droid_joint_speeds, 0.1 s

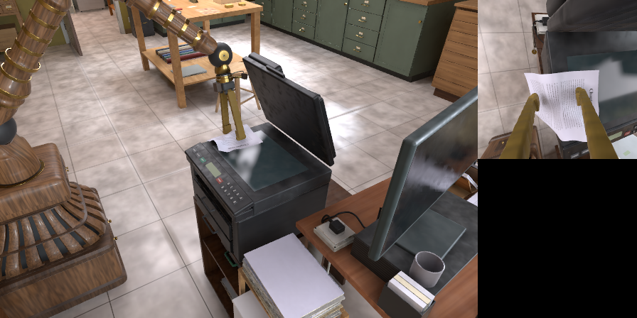R joints 21 37 93 -19 46 -8, 871 -404 844, 0 -26 -97, 1 -97 26, 104. Camera 311 -1480 1585, 38 71 -59, 87 -49 -3

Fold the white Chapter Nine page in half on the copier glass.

[-0.06, 0.00, 0.05, -0.30, -0.03, 0.27, 0.31]
